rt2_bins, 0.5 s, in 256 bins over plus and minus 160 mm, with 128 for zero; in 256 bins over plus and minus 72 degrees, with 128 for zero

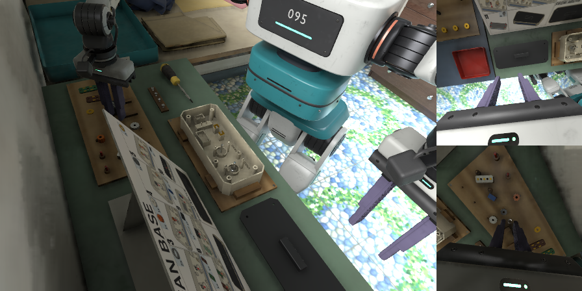R 487 -280 37, 0 0 -100, 47 -88 0, 22. L 438 360 190, 0 0 -100, -33 -94 0, 50. Base. Camera 765 289 583, -54 -40 -74, -67 74 9

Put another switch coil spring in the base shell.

0 128 128 123 128 128 128 211 128 128 128 128 128 128 156 128 128 128
